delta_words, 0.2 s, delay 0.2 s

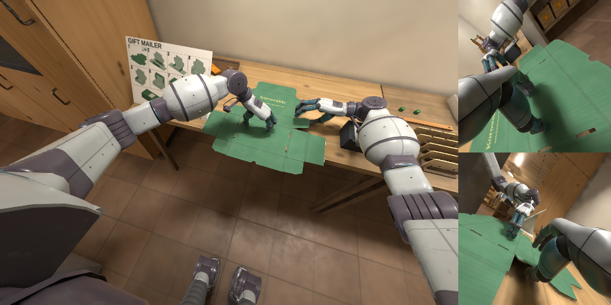R 350 608 549, -58 79 19, -75 -61 26, 56, tips 22 20 153, 30 96 154, 6 97 154. L 134 629 520, 6 99 12, -96 2 29, 79, tips 21 -8 153, 30 -108 155, 6 -108 155. Base. Head 18 59. Camera 1435, 0 86 51, 100 0 0

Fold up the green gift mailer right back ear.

R left 1 up 1 close 1t500501500i500500500m500500500 L left 1 down 13 away 1 tipaway 0 open 9t500505500i500496500m500497500 B500500500
